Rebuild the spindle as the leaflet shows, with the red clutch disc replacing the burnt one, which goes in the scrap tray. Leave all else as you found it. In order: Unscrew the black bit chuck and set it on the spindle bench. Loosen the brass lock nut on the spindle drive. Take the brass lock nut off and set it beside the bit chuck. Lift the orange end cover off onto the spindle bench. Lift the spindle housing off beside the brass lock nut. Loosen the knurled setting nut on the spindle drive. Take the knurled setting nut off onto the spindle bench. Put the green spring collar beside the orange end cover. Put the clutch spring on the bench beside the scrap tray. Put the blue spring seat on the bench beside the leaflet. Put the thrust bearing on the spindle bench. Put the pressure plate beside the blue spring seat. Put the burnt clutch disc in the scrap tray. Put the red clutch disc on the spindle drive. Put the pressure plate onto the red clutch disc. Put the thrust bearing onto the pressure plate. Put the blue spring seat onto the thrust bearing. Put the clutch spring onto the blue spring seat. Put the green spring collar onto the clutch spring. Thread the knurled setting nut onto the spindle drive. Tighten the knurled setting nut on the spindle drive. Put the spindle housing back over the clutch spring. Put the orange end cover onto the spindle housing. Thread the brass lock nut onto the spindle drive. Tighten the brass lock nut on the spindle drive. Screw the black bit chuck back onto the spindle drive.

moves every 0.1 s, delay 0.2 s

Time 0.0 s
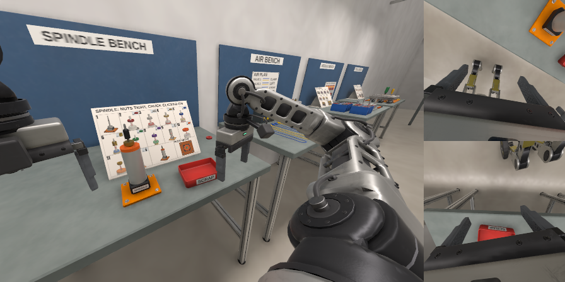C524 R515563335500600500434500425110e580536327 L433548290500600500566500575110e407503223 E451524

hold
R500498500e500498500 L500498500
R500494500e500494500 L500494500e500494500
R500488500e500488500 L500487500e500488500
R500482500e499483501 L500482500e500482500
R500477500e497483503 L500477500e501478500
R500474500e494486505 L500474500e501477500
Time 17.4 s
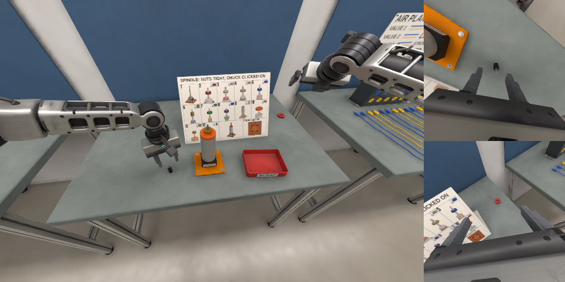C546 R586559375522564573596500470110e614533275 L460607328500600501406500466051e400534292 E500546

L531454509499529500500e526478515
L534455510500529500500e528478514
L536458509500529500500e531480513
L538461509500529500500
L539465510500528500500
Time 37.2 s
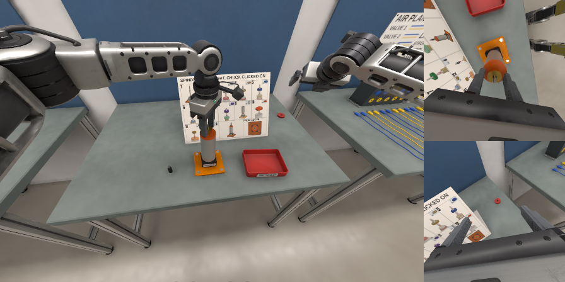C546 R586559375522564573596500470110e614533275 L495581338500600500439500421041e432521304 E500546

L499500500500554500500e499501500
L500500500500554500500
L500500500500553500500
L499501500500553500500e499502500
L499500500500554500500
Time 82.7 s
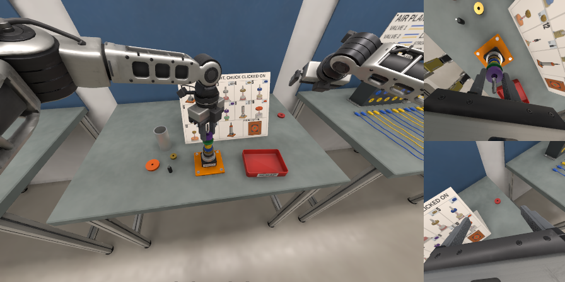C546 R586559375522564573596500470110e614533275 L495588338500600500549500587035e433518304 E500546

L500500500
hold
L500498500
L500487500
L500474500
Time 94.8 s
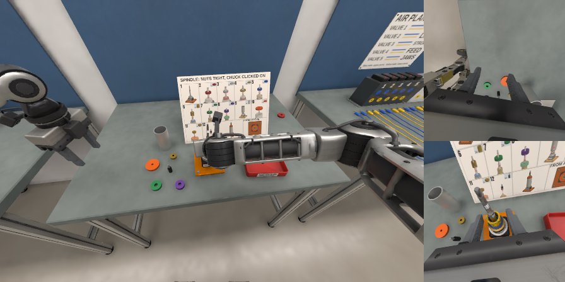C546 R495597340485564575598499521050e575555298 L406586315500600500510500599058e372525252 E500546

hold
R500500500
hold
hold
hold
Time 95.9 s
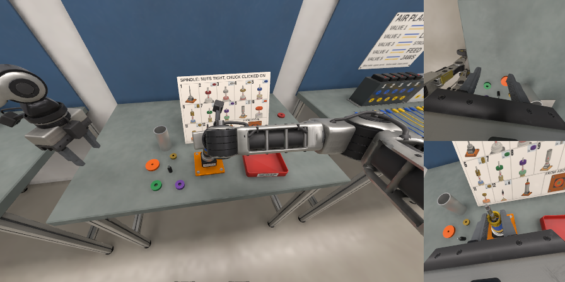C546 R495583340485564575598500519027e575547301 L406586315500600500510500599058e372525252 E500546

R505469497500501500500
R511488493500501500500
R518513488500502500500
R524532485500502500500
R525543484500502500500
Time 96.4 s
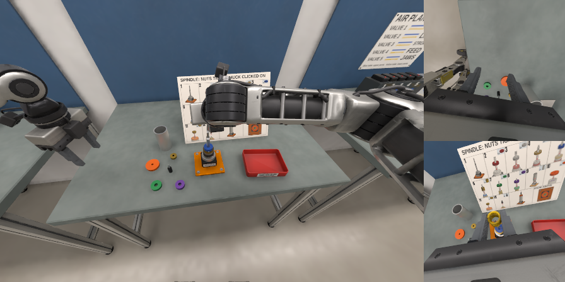C546 R498567338487564575599501517027e578541301 L406586315500600500510500599058e372525252 E500546

R524547485500502500500
R523551485500502500500
R523553486500503499500
R520553486
R518552487500502500500
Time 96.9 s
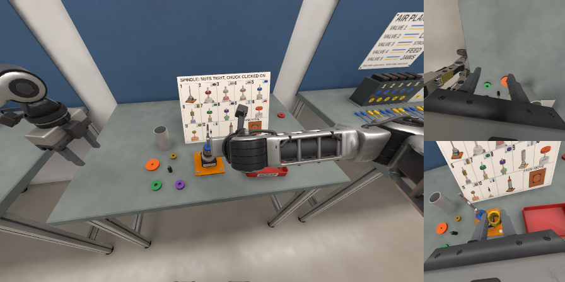C546 R511592329490564576599500513027e589555292 L406586315500600500510500599058e372525252 E500546

R514551489500502500500
R511549491499502500500
R506537495
R502523498
R500512500
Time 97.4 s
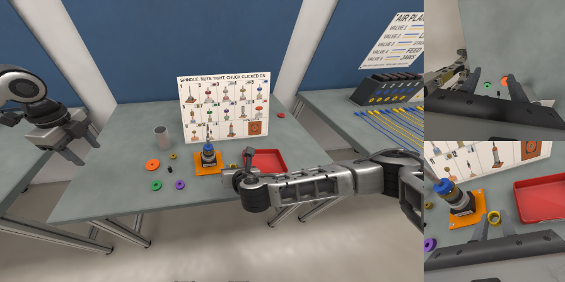C546 R519620324493565576600500509027e592566285 L406586315500600500510500599058e372525252 E500546

R500506500500500500519
hold
hold
hold
hold
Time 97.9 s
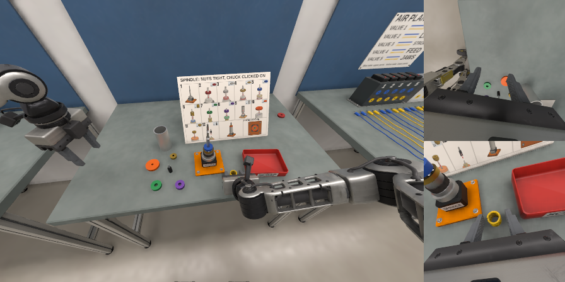C546 R519624324493565576600500509046e592568284 L406586315500600500510500599058e372525252 E500546

hold
R500485500500499500511e503490504
R499470499e505485506
R494461499500498500500e502483508
R488459499500497500500e497484511
R479460500501497500500e487486516
R472465501500497500500
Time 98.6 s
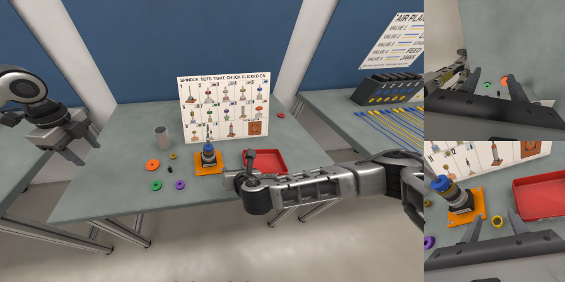C546 R517612323491565576599500511057e593561288 L406586315500600500510500599058e372525252 E500546

R467472505500497500500
R465481511500497500500
R468493521500497500500
R474503529500497500500
R483510532
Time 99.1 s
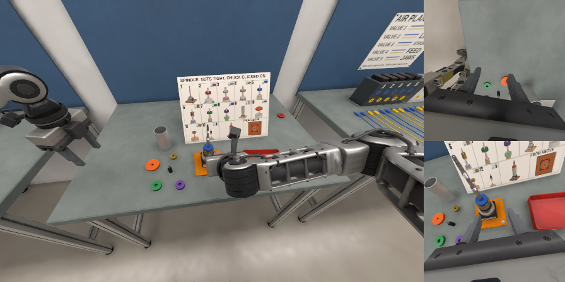C546 R501597327487565575598500517057e579557297 L406586315500600500510500599058e372525252 E500546

R490513530501498500500
R496510519
R499505508
hold
hold
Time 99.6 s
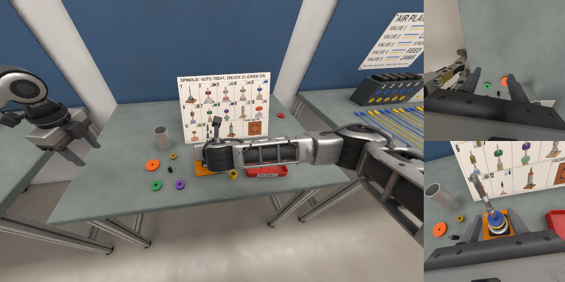C546 R494601340485564575598500520057e574557298 L406586315500600500510500599058e372525252 E500546

R500500500500500501464
hold
hold
hold
hold
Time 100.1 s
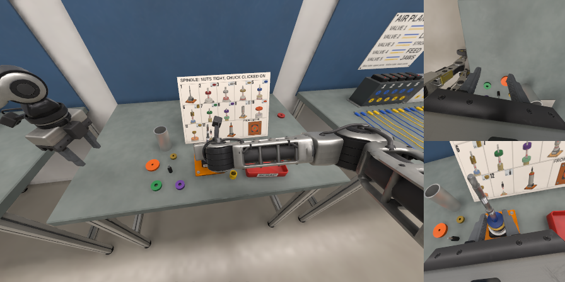C546 R494601340484564575598500520034e575557298 L406586315500600500510500599058e372525252 E500546

hold
R500485500500501499500
R500469500500503499500
R499456499500504500500
R499449498500505500500
R500446497500505500500
R503447499500506500500
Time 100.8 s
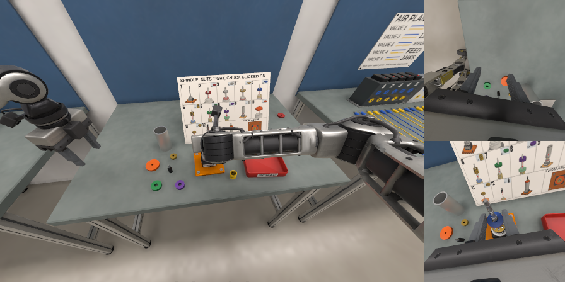C546 R494587340488564576599500516034e573550301 L406586315500600500510500599058e372525252 E500546

R512456505500505500500
R522469510500505500500
R537488516500505500500
R547503520500506500500
R551514520500506500500
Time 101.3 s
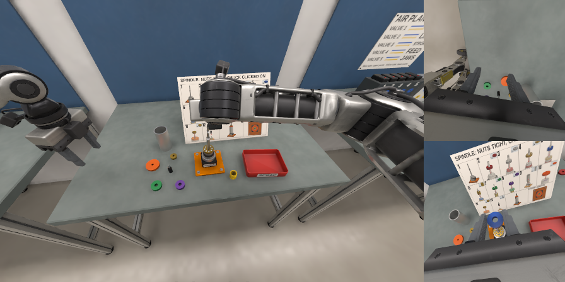C546 R501564342495564577600500507034e578540301 L406586315500600500510500599058e372525252 E500546

R550520519500506500500
R549524520500506500500
R548526520500505499500
R547527518500505499500
R546528517500506500500
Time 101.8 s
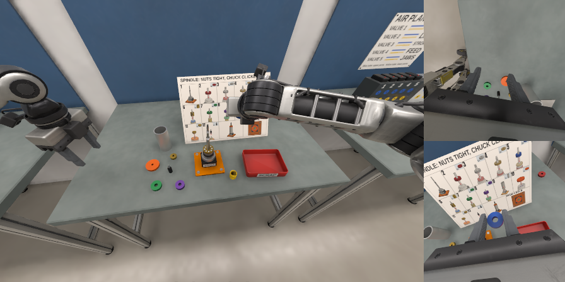C546 R528574353503564576600500496034e597544290 L406586315500600500510500599058e372525252 E500546

R545529518500506500500
R544530518500506500500
R544531517500506500500
R543532517501506500500
R542532516501505500500
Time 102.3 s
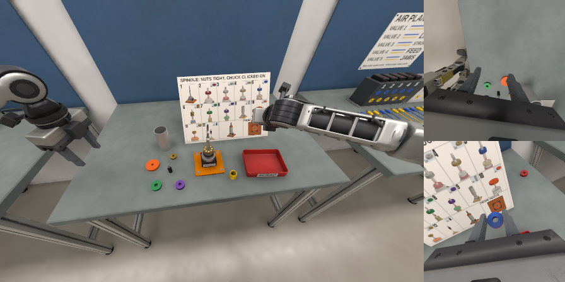C546 R553590363512565575599500485034e607549281 L406586315500600500510500599058e372525252 E500546

R542533515500505500500
R541535514500506500500
R540538513500506500500
R533540511500505500500
R524539508500505500500
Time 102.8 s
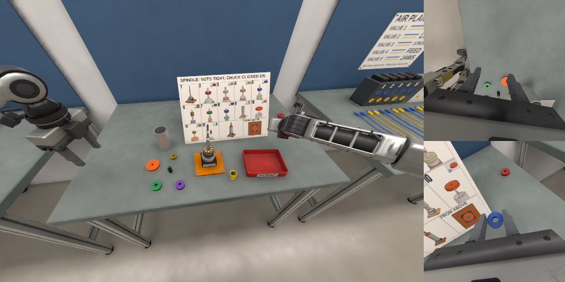C546 R576608372520564574597500474034e608554277 L406586315500600500510500599058e372525252 E500546

R512532505
R503522502500502500500
R499512500
R499505501500500500519
R499502501
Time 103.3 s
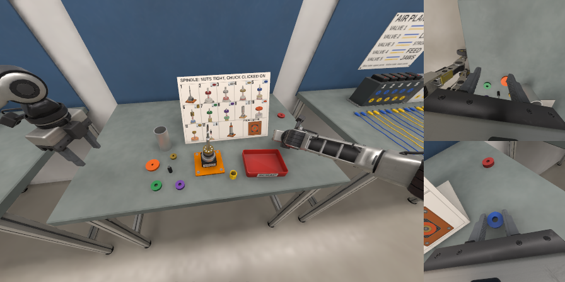C546 R585625375525564572595499468034e604560278 L406586315500600500510500599058e372525252 E500546

hold
hold
hold
hold
R500493499500500501511
R498485498500499501500
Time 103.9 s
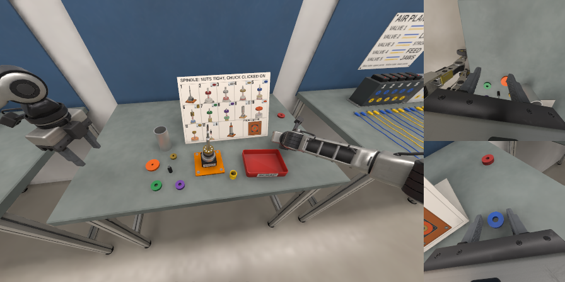C546 R584626375524565572595499469053e604561278 L406586315500600500510500599058e372525252 E500546

R488477493500496500500
R476472486500494500500
R466473479500493500500
R459477474500493500500e507491497
R454481472500493500500
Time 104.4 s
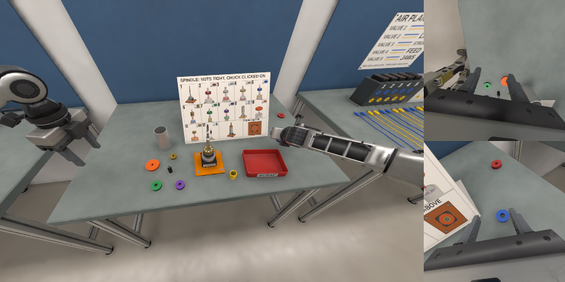C546 R575614369518565574597500476064e609556275 L406586315500600500510500599058e372525252 E500546

R453485472500493500500
R452487471500492500500
R452487469500492500500
R451488470500492500500
R450490472500492500500
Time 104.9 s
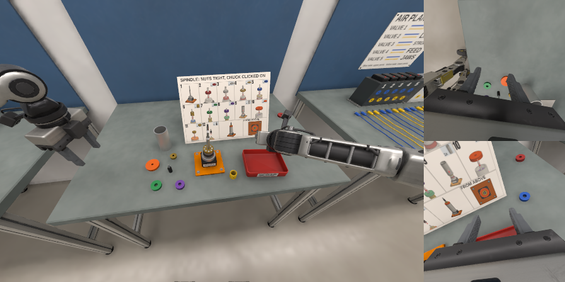C546 R550605353507564576600500490064e608555277 L406586315500600500510500599058e372525252 E500546

R449491474500493500500
R448492474500493500500
R448493475500492500500
R448494477500492500500
R447495480500492500500e462507520
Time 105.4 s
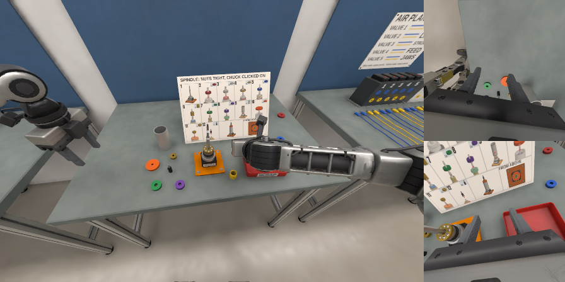C546 R522600338497564577600500505064e595560286 L406586315500600500510500599058e372525252 E500546

R448496483500493500500e461505519
R456500493500494500500
R466507505499494500500
R479512518499495500500
R489514525500496501500
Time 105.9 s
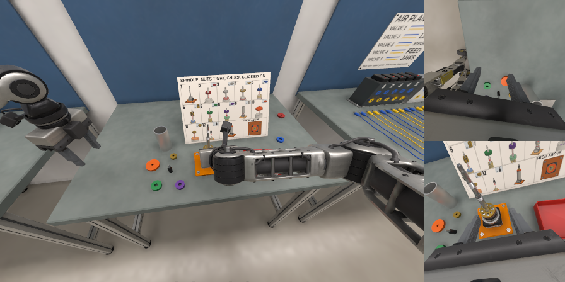C546 R497600333487564575599500517064e577564294 L406586315500600500510500599058e372525252 E500546

R496510519
R499504508
hold
hold
R501500500500500500464
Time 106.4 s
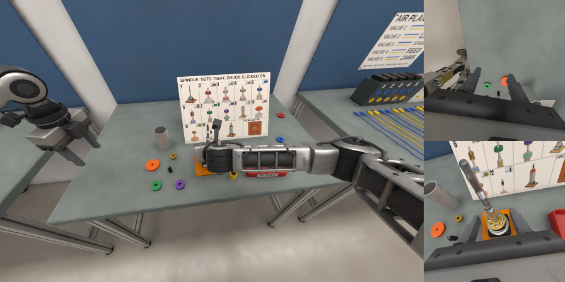C546 R494604340484564575598500521064e575564295 L406586315500600500510500599058e372525252 E500546

hold
hold
hold
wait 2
R500489500500501500500
R500476500500502499500
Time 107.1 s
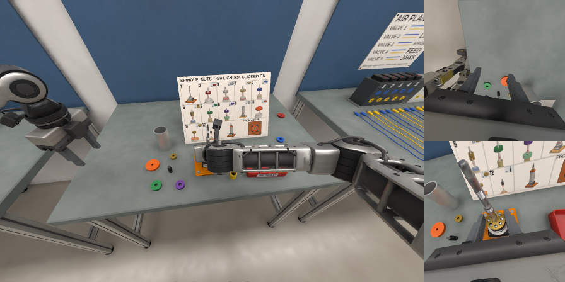C546 R494604340484564575598500521041e575564295 L406586315500600500510500599058e372525252 E500546

R499464500500502499500
R499457500500503500500
R500453499500504500500
R500454499500504500500
R500457500500503500500
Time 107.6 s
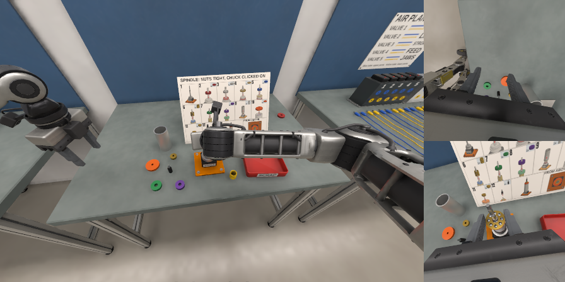C546 R494585340488565575599500516041e573556299 L406586315500600500510500599058e372525252 E500546

R501462501500503500500
R511473501500503500500
R524485500501503500500
R540499500501504500500
R551511499500505500500
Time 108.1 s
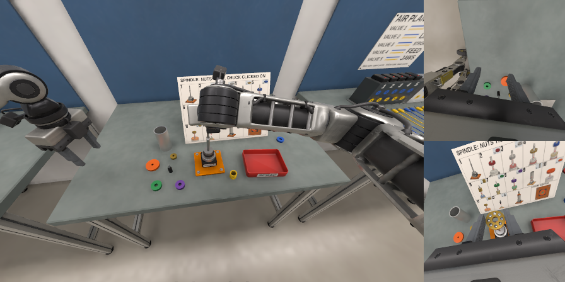C546 R499568340492564576599500510041e574548301 L406586315500600500510500599058e372525252 E500546

R554518498499505500500
R552521498500504500500
R551522499500504500500
R550523500500505500500
R550524499500505499500
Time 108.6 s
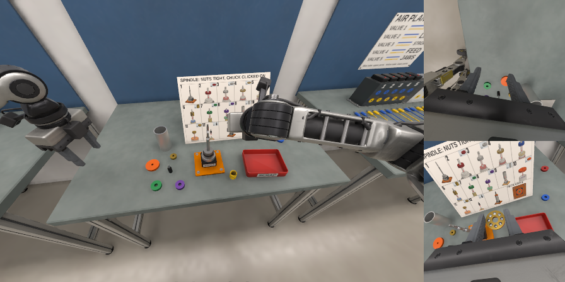C546 R527577339498564577600500502041e599551287 L406586315500600500510500599058e372525252 E500546

R551525498500505499500
R551525498500504500500
R549526499500504500500
R549527500500505500500
R549528500500505500500
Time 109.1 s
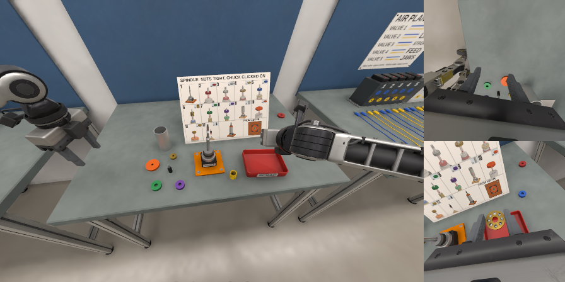C546 R554590339505564576600500494041e617550266 L406586315500600500510500599058e372525252 E500546

R547529499500504500500
R544530499500504500500
R543532499500505500500
R543534499500505500500
R537537499500504500500
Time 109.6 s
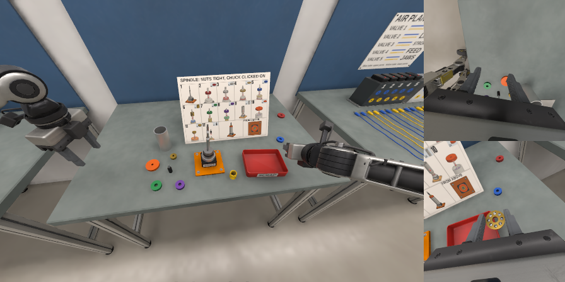C546 R579607338511564576599500485041e624547252 L406586315500600500510500599058e372525252 E500546

R528537499500504500500
R515531500
R505522500
R500513499
R499506500500501500519
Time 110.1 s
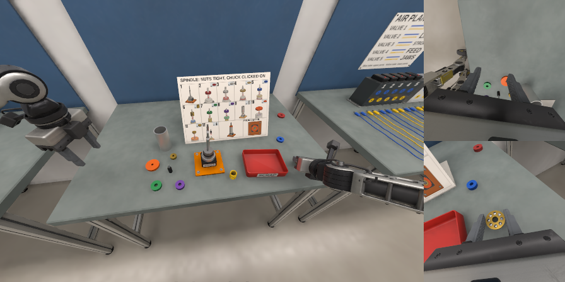C546 R592624338515564575598500480041e623551250 L406586315500600500510500599058e372525252 E500546

R499502500
hold
hold
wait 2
R500494500500499500500
R497486500
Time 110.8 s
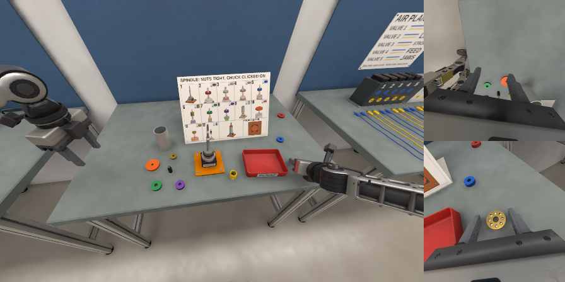C546 R592626338516564575598500479060e623552251 L406586315500600500510500599058e372525252 E500546

R486477498500497500500
R473472495500495500500
R461474493500495499500
R453479493500495500500
R449483492500494500500
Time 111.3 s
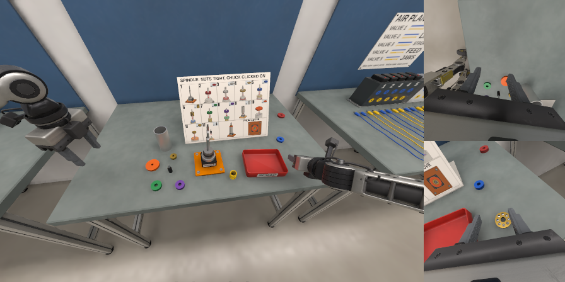C546 R584615337512564576599500484060e624549251 L406586315500600500510500599058e372525252 E500546

R449486491500494500500e489511522
R448488492500494500500
R447489492500494500500
R446491492500494500500
R446491493500494500500
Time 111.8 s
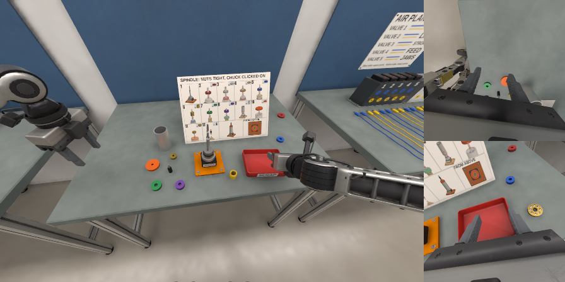C546 R556607332504564576600500495060e617556263 L406586315500600500510500599058e372525252 E500546

R446491494500494500500
R445491493500494500500
R445493493500494500500
R446494495500494500500
R447496500500494500500
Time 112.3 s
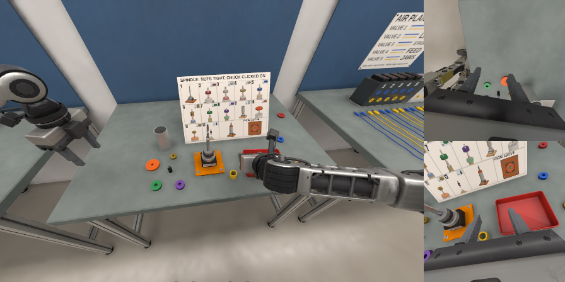C546 R526602328496564576600499506060e598567279 L406586315500600500510500599058e372525252 E500546

R448499505500494501500
R454504511500494501500
R464508517500495500500
R477511525500496500500
R489513528500497500500
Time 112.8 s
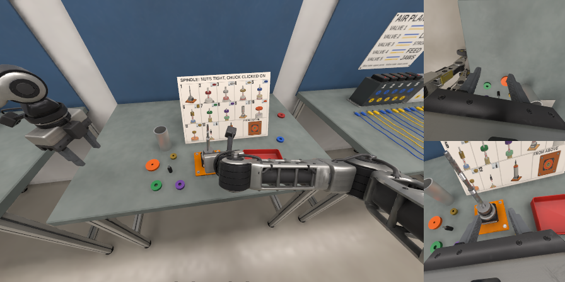C546 R500602331487564576599500517060e577571289 L406586315500600500510500599058e372525252 E500546

R497509520500498501500
R499504508
hold
hold
R501500500500500500463
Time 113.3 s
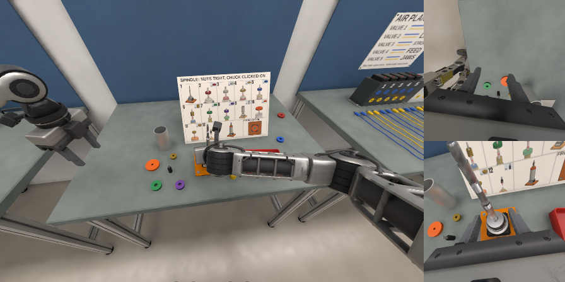C546 R494606340484564575598500521060e575571291 L406586315500600500510500599058e372525252 E500546

hold
hold
hold
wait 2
R500487500500501500500
R499472501
